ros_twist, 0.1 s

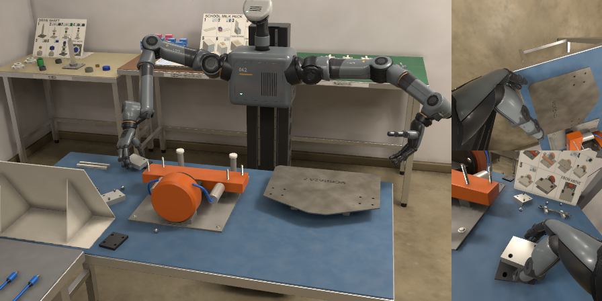R 502 -441 31, 4 34 -94, 97 -25 -5, 78, tips 17 0 123, 28 94 125, 6 94 125, -13 40 66. L 437 580 160, 41 -88 -26, 11 -24 97, 96, tips 17 13 122, 29 -106 123, 6 -107 125, -18 -107 121. Base. Camera 2335 511 990, -87 -26 -41, -28 96 -3

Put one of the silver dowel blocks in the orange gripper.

right_twist: {linear: {x: 0.000, y: 0.000, z: 0.000}, angular: {x: 0.00, y: 0.00, z: 0.00}}
right_gripper: {position: 0.068}
right_thumb: {thumb_x: 0.000, thumb_y: 0.030, thumb_z: 0.000}
right_index: {index_x: -0.010, index_y: -0.020, index_z: 0.000}
right_middle: {middle_x: 0.000, middle_y: -0.020, middle_z: 0.000}
right_ring: {ring_x: 0.000, ring_y: 0.000, ring_z: 0.000}
left_twist: {linear: {x: 0.000, y: 0.000, z: 0.000}, angular: {x: 0.00, y: 0.00, z: 0.00}}
left_gripper: {position: 0.096}
left_thumb: {thumb_x: 0.000, thumb_y: 0.000, thumb_z: 0.000}
left_index: {index_x: 0.000, index_y: 0.000, index_z: 0.000}
left_middle: {middle_x: 0.000, middle_y: 0.000, middle_z: 0.000}
left_ring: {ring_x: 0.000, ring_y: 0.000, ring_z: 0.000}
cmd_vel: {linear: {x: 0.000, y: 0.000}, angular: {z: 0.00}}
